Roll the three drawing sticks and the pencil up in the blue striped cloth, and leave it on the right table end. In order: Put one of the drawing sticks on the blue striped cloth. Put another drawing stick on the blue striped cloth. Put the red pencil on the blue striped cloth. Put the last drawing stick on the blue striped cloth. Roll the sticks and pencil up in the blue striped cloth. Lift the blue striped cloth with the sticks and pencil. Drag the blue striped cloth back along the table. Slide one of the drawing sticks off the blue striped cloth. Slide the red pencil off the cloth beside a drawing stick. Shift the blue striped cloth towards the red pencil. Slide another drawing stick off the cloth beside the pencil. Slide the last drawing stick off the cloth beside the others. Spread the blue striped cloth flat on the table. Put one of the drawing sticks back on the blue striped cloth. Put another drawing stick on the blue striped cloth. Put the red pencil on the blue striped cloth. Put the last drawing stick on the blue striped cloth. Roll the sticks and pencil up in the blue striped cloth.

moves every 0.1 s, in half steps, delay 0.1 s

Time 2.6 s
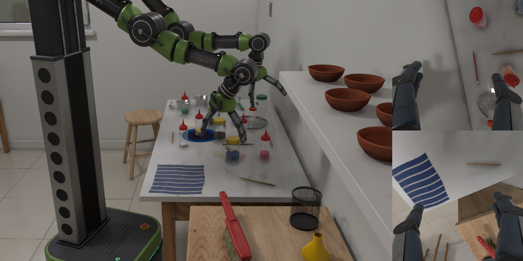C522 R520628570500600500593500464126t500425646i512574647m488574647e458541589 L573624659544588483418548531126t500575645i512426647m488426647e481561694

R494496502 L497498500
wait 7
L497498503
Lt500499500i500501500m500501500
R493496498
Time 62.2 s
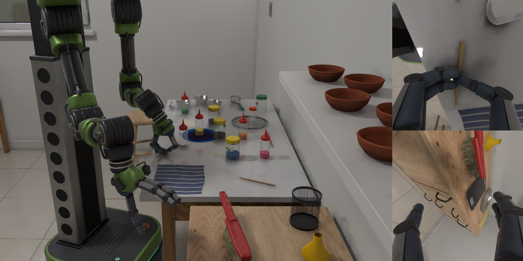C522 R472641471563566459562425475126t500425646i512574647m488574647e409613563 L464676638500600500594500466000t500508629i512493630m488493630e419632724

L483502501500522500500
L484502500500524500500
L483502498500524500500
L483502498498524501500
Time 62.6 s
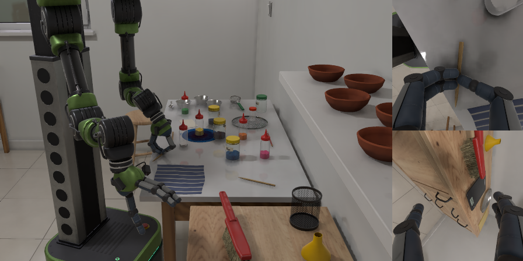C522 R472641471563566459562425475126t500425646i512574647m488574647e409613563 L462676638500600500589500454000t500508629i512493630m488494630e418631727

L483502498498522501500
L483502498500522500500
L483502498500522500500
L483502498500524500500
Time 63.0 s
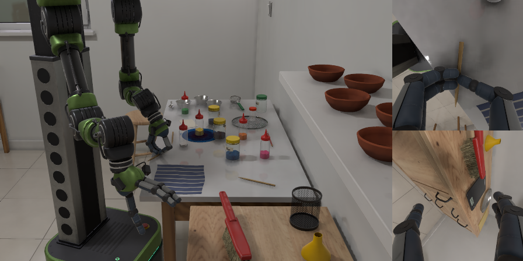C522 R472641471563566459562425475126t500425646i512574647m488574647e409613563 L459676637500600500582500442000t500508629i512493630m488494630e418631728

L483502498498522501500
L486502499498520501500
L487502500498516501500
L490502500500514500500
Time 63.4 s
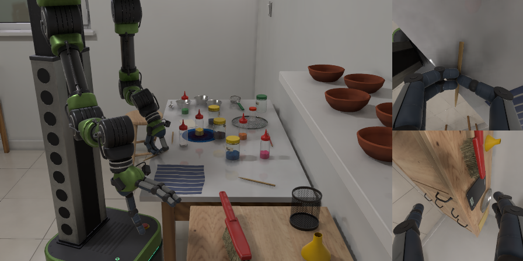C522 R472641471563566459562425475126t500425646i512574647m488574647e409613563 L457676636499600500574500432000t500508629i512494630m488494630e417631730

L490502500500512500500
hold
L496502501498506501500
hold
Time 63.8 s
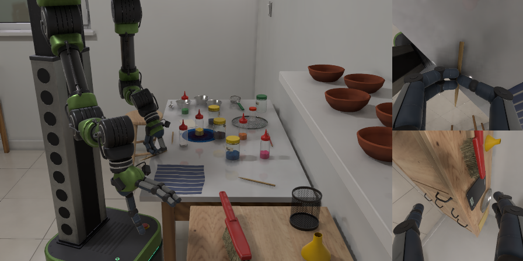C522 R472641471563566459562425475126t500425646i512574647m488574647e409613563 L455676636500600500569500428000t500508629i512494630m488494630e417631731

hold
L498502501500500500500
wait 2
L498500501t500498499i500502499m500501500
hold
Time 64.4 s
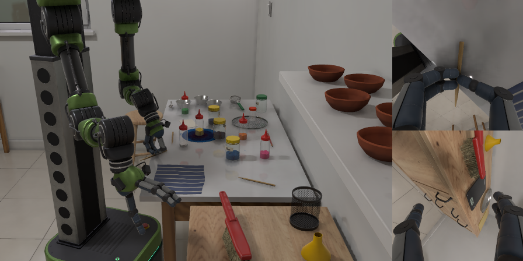C522 R472641471563566459562425475126t500425646i512574647m488574647e409613563 L455676636499600500569500427000t500508630i512494630m488494630e417631731

L497502503
Lt500499500i500499500
Lt500501500i500498501m500499500
Lt500502500i500496501m500498500
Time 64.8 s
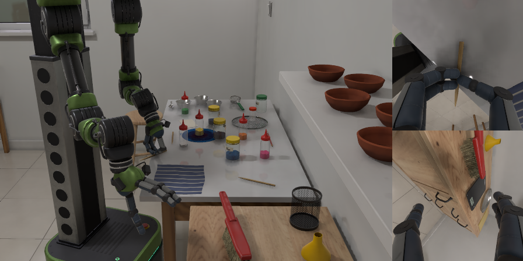C522 R472641471563566459562425475126t500425646i512574647m488574647e409613563 L455676636499600500569500427000t500508630i512495629m488494630e417631731

L498500501t500501500i500499500m500499500
L496500498500500497500t500502500i500498500m500498500
L493498495t500508500i500494500m500494500
L487498490i500493501m500493501
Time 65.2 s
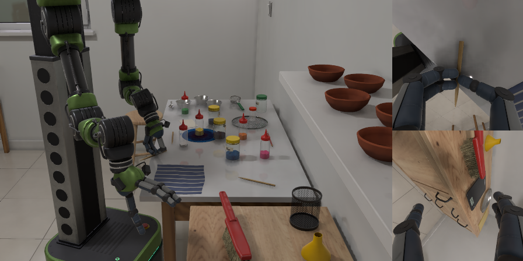C522 R472641471563566459562425475126t500425646i512574647m488574647e409613563 L455676636500600500569500427000t500509629i512492629m488492630e417631731

L482498484
L476500481t500502500
L475500479
L476500481496500498500
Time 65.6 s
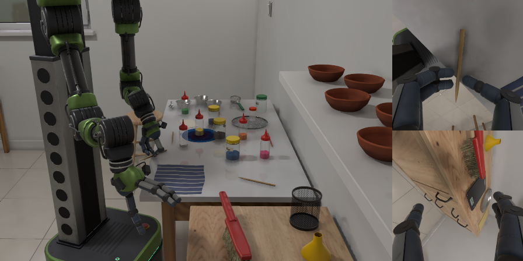C522 R472641471563566459562425475126t500425646i512574647m488574647e409613563 L452676633500600500569500427013t500516629i512486630m488486630e418631729

L479500484495500497500
L481502487492500494500
L484502490491500492500
L484502490491500492500
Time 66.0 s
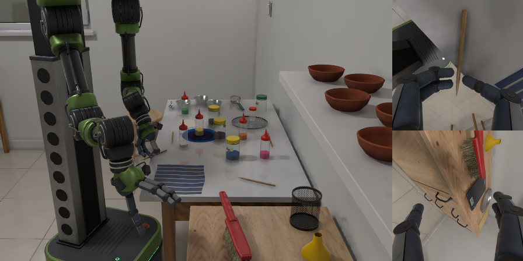C522 R472641471563566459562425475126t500425646i512574647m488574647e409613563 L448677630503600497569496427013t500516629i512486630m488486630e419631729

L487500490491500492500
L486502489491500492500
L487504490491500492500
L489504493491500492500
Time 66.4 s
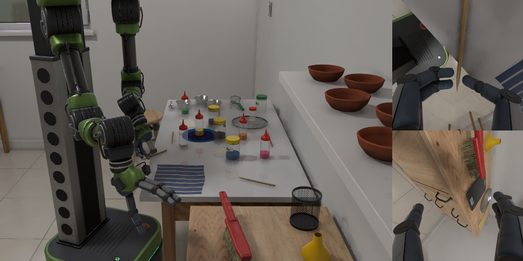C522 R472641471563566459562425475126t500425646i512574647m488574647e409613563 L446677627508599492568488428013t500516629i512486630m488486630e420631730

L493504498491500492500
L497506500492500494500
L498506501493500495500
L501504502495500497500
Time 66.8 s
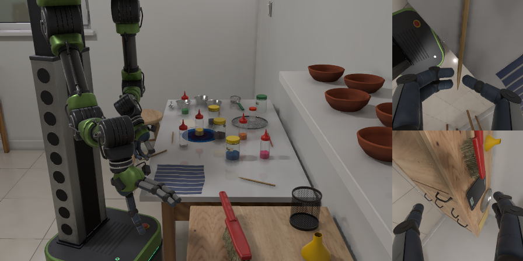C522 R472641471563566459562425475126t500425646i512574647m488574647e409613563 L445678626513598487568482429013t500516629i512486630m488486630e421631732

L498502501495500497500
L500502503497500497500
hold
hold
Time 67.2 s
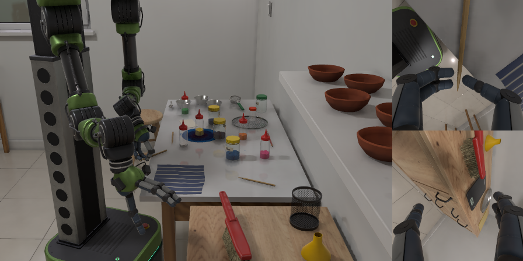C522 R472641471563566459562425475126t500425646i512574647m488574647e409613563 L445679626514598485567479429013t500516629i512486630m488486630e421630734

hold
Lt500496500i500504500m500504500
Lt500495500m500505500
Li500505500m500505500
Lt500495500i500505500m500505500
Lt500495500i500505500m500505500
